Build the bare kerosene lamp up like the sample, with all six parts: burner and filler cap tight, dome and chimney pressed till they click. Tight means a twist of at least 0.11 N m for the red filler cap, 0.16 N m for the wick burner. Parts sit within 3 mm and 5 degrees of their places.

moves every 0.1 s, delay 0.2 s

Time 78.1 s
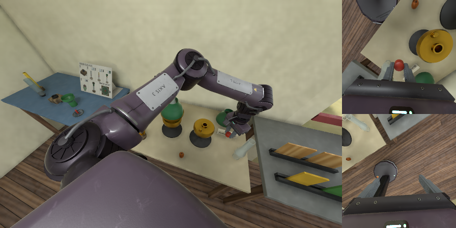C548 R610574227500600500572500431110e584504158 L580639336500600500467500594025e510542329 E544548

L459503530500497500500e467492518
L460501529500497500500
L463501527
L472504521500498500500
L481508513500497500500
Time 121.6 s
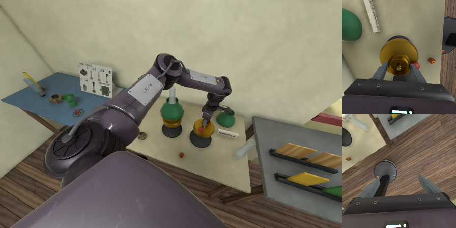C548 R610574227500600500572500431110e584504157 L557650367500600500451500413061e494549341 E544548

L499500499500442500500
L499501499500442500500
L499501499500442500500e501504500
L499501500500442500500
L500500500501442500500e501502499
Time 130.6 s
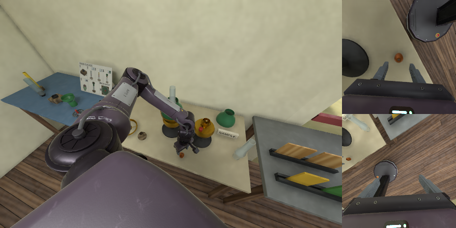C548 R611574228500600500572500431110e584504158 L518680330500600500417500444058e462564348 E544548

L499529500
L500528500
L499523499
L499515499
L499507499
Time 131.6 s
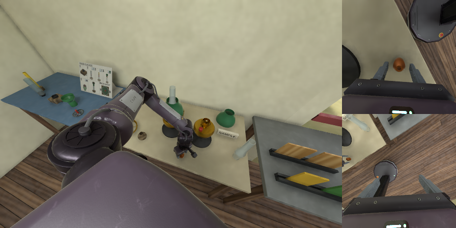C548 R611574228500600500572500431110e584504158 L518695331500600500417500444058e467572346 E544548

hold
hold
hold
hold
hold
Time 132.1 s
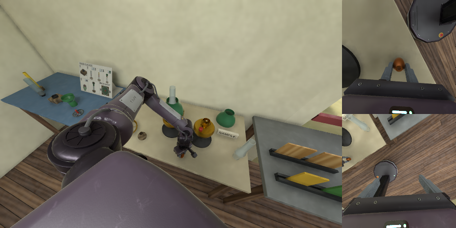C548 R611574228500600500572500431110e584504158 L518695331500600500417500444032e467572346 E544548

L499496499
L499486499
L500475500
L500467500
L499467500
L499472500
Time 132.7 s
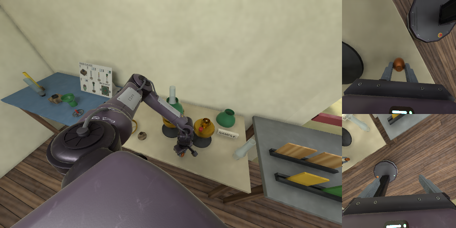C548 R611574228500600500572500431110e584504158 L518689331500600500417500444032e465569347 E544548

L500482499
L500493499
hold
hold
L504491506
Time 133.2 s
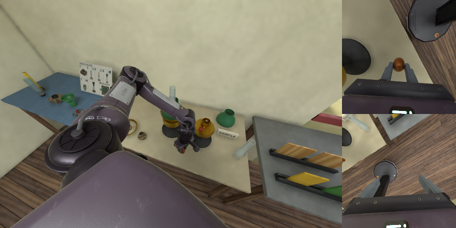C548 R611574228500600500572500431110e584504158 L518676331500600500417500444032e461562348 E544548

L509479512
L513466518
L514459520e502478501
L516454520e503476500
L518454520e504479500
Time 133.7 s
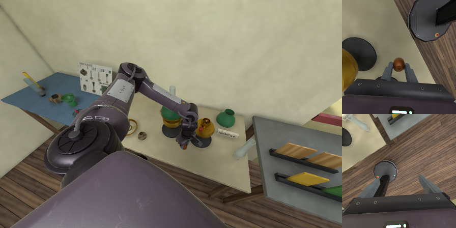C548 R611574228500600500572500431110e584504158 L521667336500600500417500444032e460558348 E544548

L520455520e509480499
L522456521e514479498
L526461522e521478497
L531467525e530475494
L536476529
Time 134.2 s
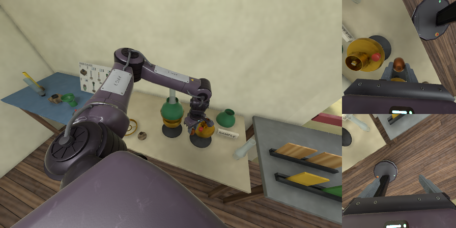C548 R611574228500600500572500431110e584504157 L532642347500600499417500444032e464546348 E544548

L539484530
L536494528
L530503524
L518510515
L507513506
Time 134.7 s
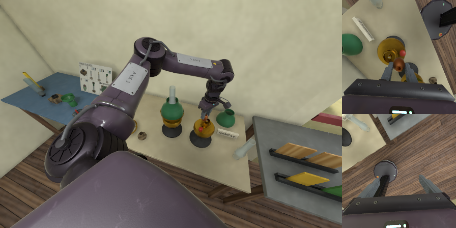C548 R611574228500600500572500431110e584504157 L551630362499600499417499444032e484539343 E544548

L501514502
L499513501
L499509499
hold
hold
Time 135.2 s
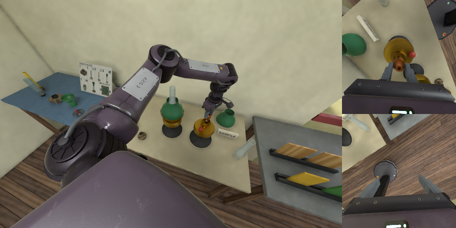C548 R610574227500600500572500431110e584504157 L557636367500600499417500444032e491543341 E544548

hold
hold
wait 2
L499507500
L498513499
L498514499
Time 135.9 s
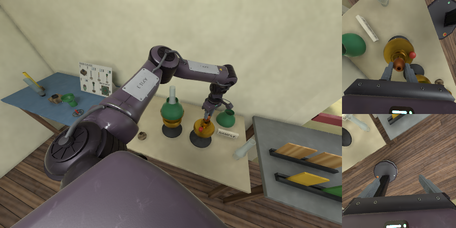C548 R610574227500600500572500431110e584504157 L557637367500600500417500444032e491544341 E544548

L499512500
L499511500
L499511499
L499511499
L499509500501500499500
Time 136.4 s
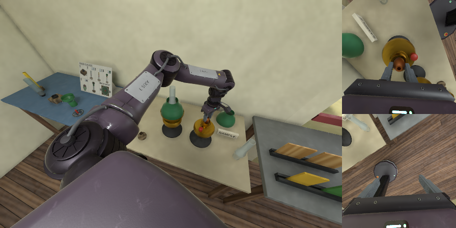C548 R610574227500600500572500431110e584504157 L557643367500600499417500444032e492547341 E544548

L499506500
hold
hold
hold
hold
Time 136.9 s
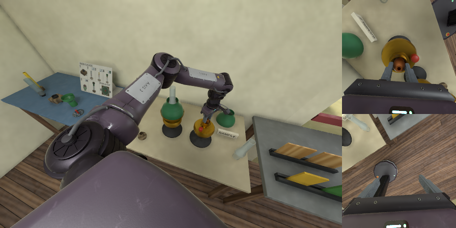C547 R611574228500600500572500431110e585504158 L557646367501600500417501444032e493549342 E544548

hold
hold
L498503500
L498500500
hold
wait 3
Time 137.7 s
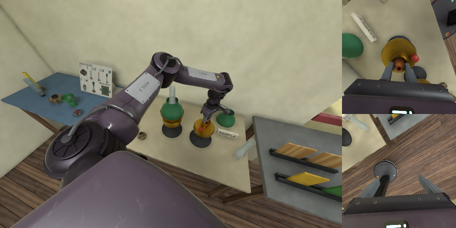C548 R611574228500600500572500431110e584504158 L557646367501600500417501444032e492548342 E544548

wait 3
L498501500
L498503500500500501516
hold
hold
L498503500500500500500
hold
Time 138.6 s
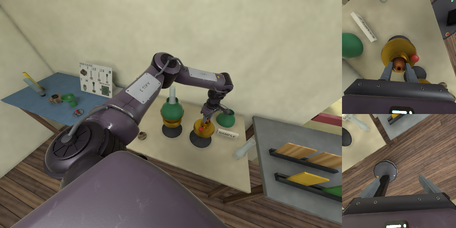C548 R610574228500600500572500431110e584504158 L557646367500600500417500444042e492549342 E544548

hold
L500498498
L500488499500499500500
L497476497500497500534
L487467489500490500500
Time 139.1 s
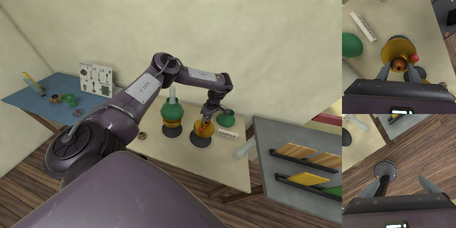C548 R610574227500600500572500431110e584504157 L557646367500600500417500444048e492549341 E544548

L476466479500483500500
L461479472500479500500e457480509
L450497467500479500500
L445510468499479500500
L445517473499479500500
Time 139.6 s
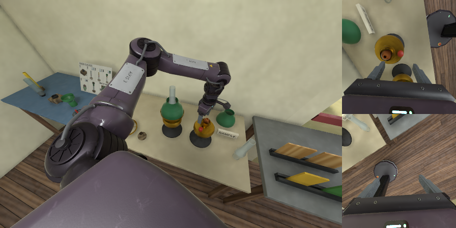C548 R610574227500600500572500431110e584504157 L544632357500600501435501424082e478539345 E544548

L443521476499478500500
L442522479500479500500
L441523483500479501500
L441523487499479501500
L441523493499479500500
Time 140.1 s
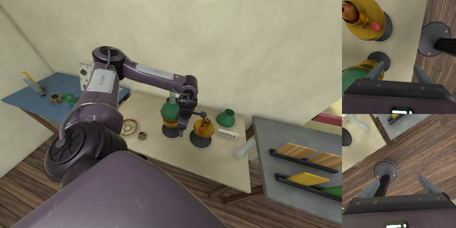C548 R611574228500600500572500431110e584504157 L517640345501600501466501406082e448545346 E544548

L441524497500479500500
L441523502500479500500
L440523506500479500500
L440523511500479500500
L440522515500479501500
